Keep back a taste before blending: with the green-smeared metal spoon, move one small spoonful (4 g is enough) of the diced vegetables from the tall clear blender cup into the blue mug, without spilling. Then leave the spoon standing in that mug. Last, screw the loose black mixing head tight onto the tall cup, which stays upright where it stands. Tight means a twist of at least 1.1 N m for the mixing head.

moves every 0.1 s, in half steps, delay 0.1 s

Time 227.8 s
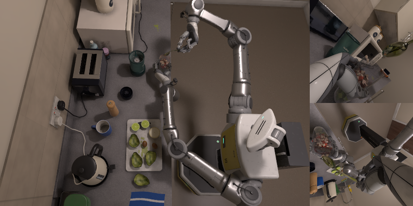C569 R544743421433514427563563455000t517542633i525555636m507555635r489547560e634755449 L527800434531518594595500469054t513484634i525414635m507413635r489412632e542782293

Rt492518493 Lt502472494
Rt492518493 Lt502472494
Rt492518493 Lt502472494
Rt492518493 Lt502472494
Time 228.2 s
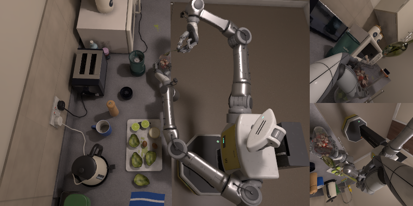C569 R544743421433514427563563455000t517542633i525555636m507555635r489547560e634755449 L528800434531518593595500469054t513484634i525414635m507413635r489412632e542782293

Rt492518493 Lt502472494
Rt492518493 Lt502472494
Rt492518493 Lt502472494
Rt492518493 Lt502472495
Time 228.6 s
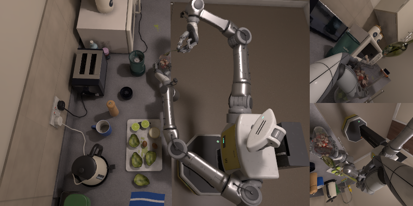C569 R544743421433514427563563455000t517542633i525555636m507555635r489547560e634755449 L528800434531518593595500469054t513484634i525414635m507413635r489412632e542782293

Rt492518493 Lt502472495
Rt492518493i498490496 Lt502472494
Rt492518493 Lt502472494
Rt492518493 Lt502472494
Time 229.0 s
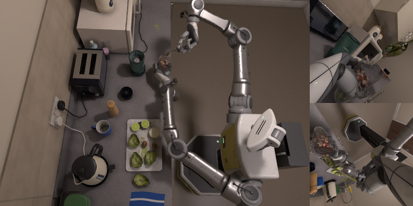C569 R544743421433514427563563455000t517542633i526555636m507555635r489547560e634755449 L528800434531518593595500469054t513484634i525414635m507413635r489412632e542782293

Rt492518492 Lt502472494
Rt492518492i497491496 Lt502472494
Rt492518493 Lt502472494
Rt492518493 Lt502472494
